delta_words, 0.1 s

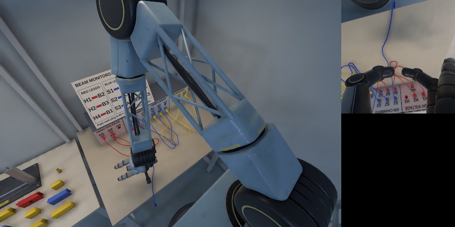R -159 809 345, -18 95 25, -93 -8 -37, 16, tips 0 -21 158, 30 119 162, 0 19 160, -30 123 159. Camera 952, 0 75 67, 100 0 0

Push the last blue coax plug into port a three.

R right 4 near 7 cw 20 close 1t500499499i500504496m500500500r500502498
